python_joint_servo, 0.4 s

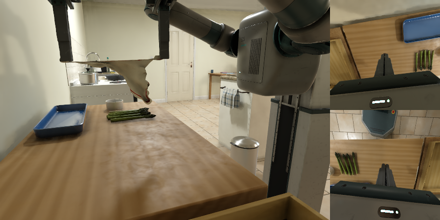R joints 111 -8 -82 82 -70 97 -89, 481 186 252, 0 0 -100, -4 100 0, 2. L joints 111 28 -98 67 106 -99 -130, 722 233 250, 0 0 -100, 20 -98 0, 2. Torso joints 674. Base. Camera 539 742 235, -10 -96 -24, -99 11 -2
right.servo_j([1.930, -0.138, -1.437, 1.438, -1.230, 1.698, -1.561])
right.gripper.move(0.002)
left.servo_j([1.944, 0.493, -1.711, 1.167, 1.852, -1.731, -2.270])
left.gripper.move(0.002)
torso.move(0.674)
base.move(0.000, 0.000, 0.000)

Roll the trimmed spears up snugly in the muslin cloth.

right.servo_j([1.870, -0.166, -1.473, 1.460, -1.280, 1.646, -1.574])
right.gripper.move(0.003)
left.servo_j([1.897, 0.564, -1.723, 1.288, 1.824, -1.667, -2.227])
left.gripper.move(0.000)
